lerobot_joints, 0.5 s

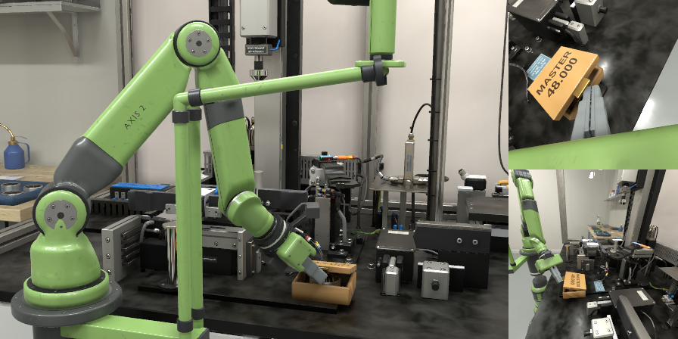R joints 59 35 136 154 44 -8, 260 -368 47, 49 -53 -69, -73 -68 0, 0. Camera -766 -545 432, 94 29 -17, 29 -96 0
{"j1.pos": 59.4, "j2.pos": 35.3, "j3.pos": 135.6, "j4.pos": 153.9, "j5.pos": 43.8, "j6.pos": -8.0, "grip.pos": 0}

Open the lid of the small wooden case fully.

{"j1.pos": 61.8, "j2.pos": 29.2, "j3.pos": 131.2, "j4.pos": 130.6, "j5.pos": 37.5, "j6.pos": 7.1, "grip.pos": 0}
